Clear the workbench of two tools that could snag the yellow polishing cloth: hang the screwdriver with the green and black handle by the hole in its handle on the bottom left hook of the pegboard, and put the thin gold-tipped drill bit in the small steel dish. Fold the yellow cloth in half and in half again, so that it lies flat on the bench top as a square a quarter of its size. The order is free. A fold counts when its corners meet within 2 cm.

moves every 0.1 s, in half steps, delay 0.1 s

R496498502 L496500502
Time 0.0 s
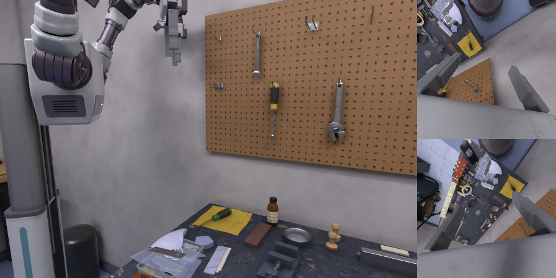C510 R475470428500600500475500597104e432404383 L467465524500600500476500597104e406398546

L496500502500502500500
L496500502500506500500
L496500504500514500500
L496500506498524500500
L496502508498536500500e506506508
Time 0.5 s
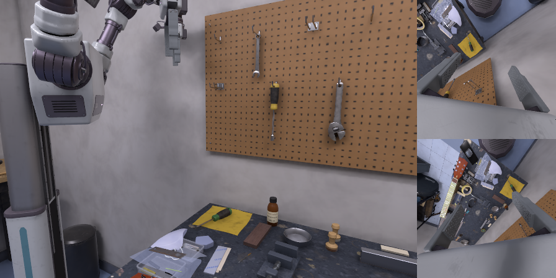C510 R475470428500600500475500597104e432404384 L467465525500600500483500598104e406398546

L496504510498544500500e508506512
L496504512498552500500e508506512
R498500500 L496504512498560500500e506506510
L496506514498564500500e506506512
L494506514498568498500e504506512
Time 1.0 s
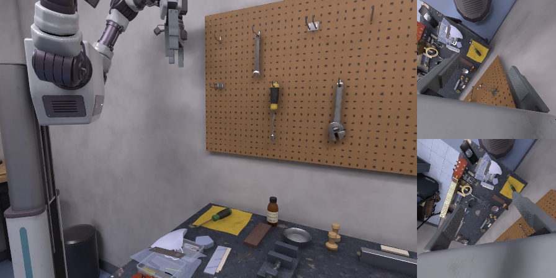C510 R475470428500600500475500597104e432404383 L467467527499600498528502596104e407399549

L494506514498572498500e504508514
R496498502 L494506514498572498500e506508512
L494506516498570500500e508506512
L494508514498568500500e506506512
L496506512498564498500e506506512
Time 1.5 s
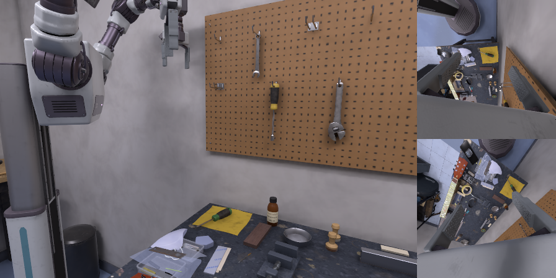C510 R475470428500600500475500597104e432404384 L466468531499600497580503560104e407401553

L496506512498558498500e504506510
L494504510498552498500e504506508
L494504508498544498500e504506506
L496502506498534498500e506504504
L496502506500522500500
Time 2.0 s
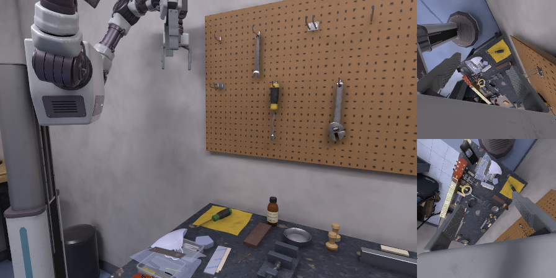C510 R475470428500600500475500597104e432404384 L465470533498600495599502516104e407402556

L496500504500512500500
hold
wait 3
L496500500
L494498500
hold
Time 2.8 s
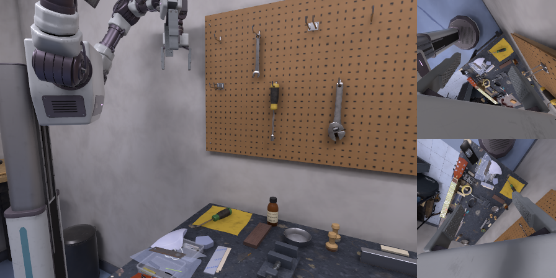C510 R475470428500600500475500597104e432404384 L465470534498600495600502508104e407402557

hold
L496500500
R496502500 L496504500
R496514500e504516502 L496516500e506518500
R496530500e504532504 L498530502e504534498
R498544500e504544502 L498544502e506546500
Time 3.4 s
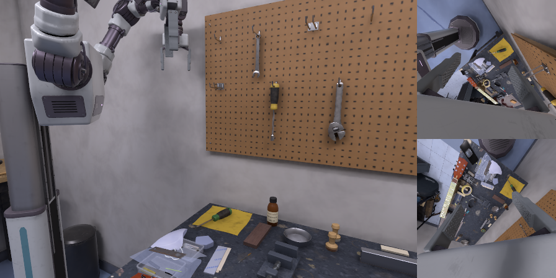C510 R475471428500600500475500597104e432405383 L465471534498600495600502509104e407404557

R498554502e508548498 L498554500e508550508
R498550502e506546498 L496552500e506548506
R496542500e504542502 L496542500e504542498
R496540500e502542502 L496540500e504542498
R496540500e504542502 L496538500e504542498
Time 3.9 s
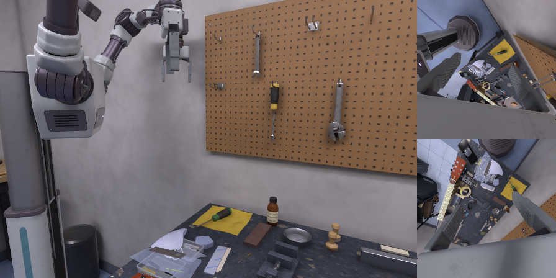C510 R475484428500600500475500597104e433417383 L465484534498600495600502509104e407416559

R496540500e504542504 L496540500e504542498
R498540502e504542504 L498540500e504542496
R498538502e502542504 L498540500e504542496
R498532500e500538508 L496534500e502540492
R496522500e496530510 L496522500e500530488
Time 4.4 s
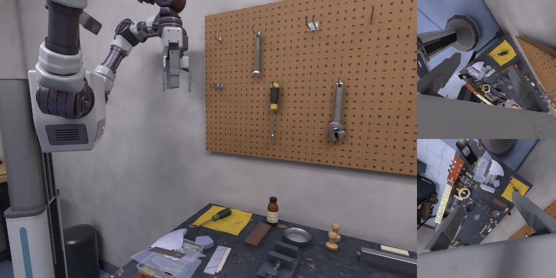C510 R475495428500600500475500597104e433428383 L465495534498600495600502509104e407426559

Re500514508
hold
hold
hold
hold
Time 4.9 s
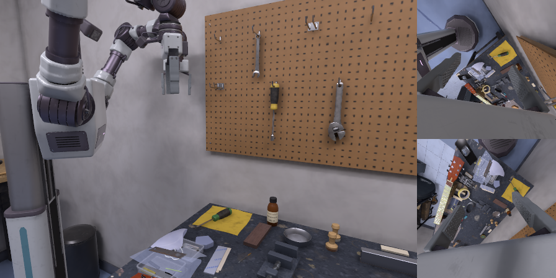C510 R475498428500600500475500597104e432432383 L465498534498600495600502509104e406430557

hold
R498498498
R498496492504502498500
R498496486506502498500
R500496480508502498500
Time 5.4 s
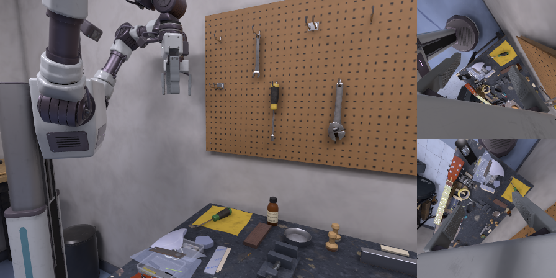C510 R475498428500600501475499597104e432432382 L465498534498600495600502509104e407430557

R502496474512502500500e486512470
R502494468516502498500
R500496462518504498500
R501498458520504498500e481532446
R501502456522502498500e477536444
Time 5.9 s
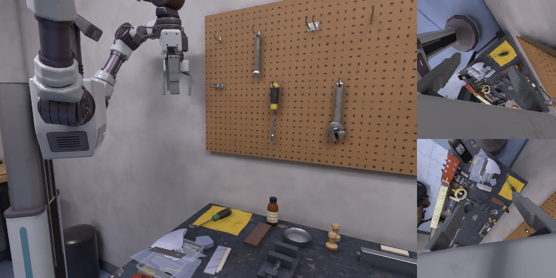C510 R476497421501599513478487597104e428437372 L465498534498600495600502509104e407430557

R501504456526500496500e475546438
R501510456528500496500e477556434
R501516458532498496500e481566432
R502522462534496496500e483576432
R502528466536494496500e489586436
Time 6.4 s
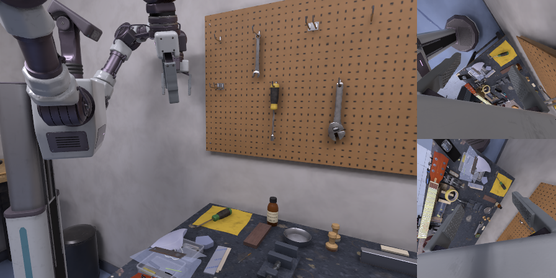C510 R477499409504593538477464591104e421450355 L465498534498600495600502509104e407430557

R504536474538492494500e495596440
R504542486540488495500e501606446
R506546500540486493500e511612456
R510548516542482493500e522618466
R512548532542478491500e534620478
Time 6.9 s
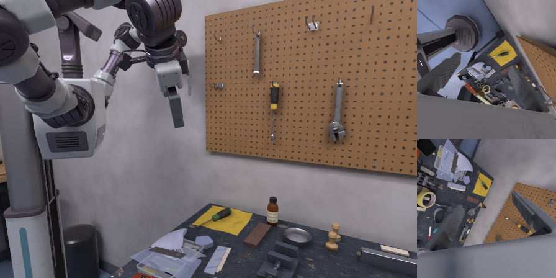C510 R479509403503573568468436570104e420477339 L465498533498600495600502509104e407430557

R513548548542474491500e548622491
R513546566542470489500e558620507
R513546582542468487500e566618521
R519544598538466478500
R531564610532466466500
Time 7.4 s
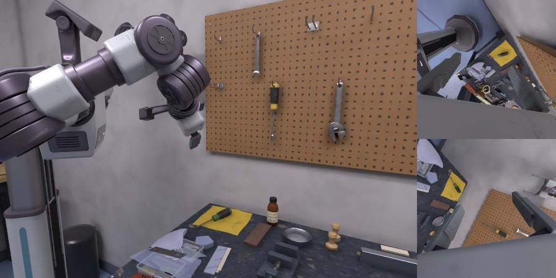C510 R483521416488542590448420530104e433509338 L465498533498600495600502508104e407430557

R546582617527468452500
R550598621517472444500
R544606623509472438500
R530608622505470436500e577538583
R518608624501468436500e573526587
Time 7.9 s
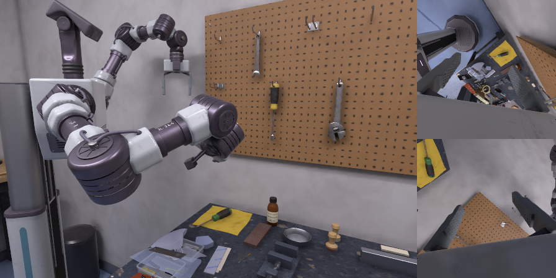C510 R495544447474531592416447494104e457531357 L465498534498600496600502509104e406430557

R508606622497464434500e571518595
R500604618495460432500e569510601
R495604610493454430500e563500603
R491600598489450430500e559490605
R489594586489448430500e551484601
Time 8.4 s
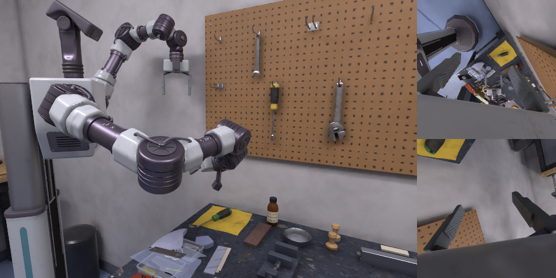C510 R497571479465549580409501460104e474535381 L465498534498600496600502509104e406430557

R491588570487446432500
R497582556485444434500
R505574544485442436500
R512564532483440438500
R520554522483442442500e519460586
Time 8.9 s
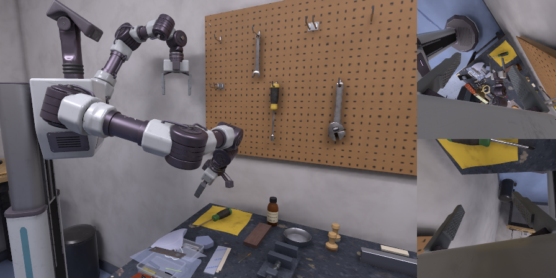C510 R496594497468577555454538420104e485530408 L465498534498600495600502509104e406430557

R526544514483444446500e513458578
R532536506481446450500
R536526502481448454500
R538518500481452458500
R538510498482458462500
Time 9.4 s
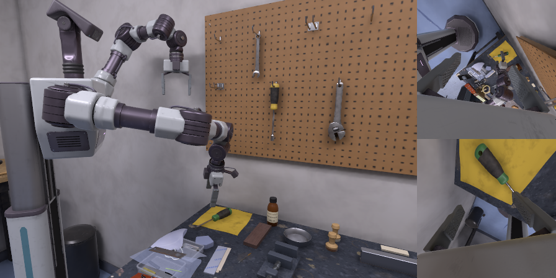C510 R503606501488595529519531407104e488521427 L465498534498600495600502509104e406430557

R536504498482462468500
R532500496484468472500
R528498498486474478500
R524496498490478482500
R518494498492484486500
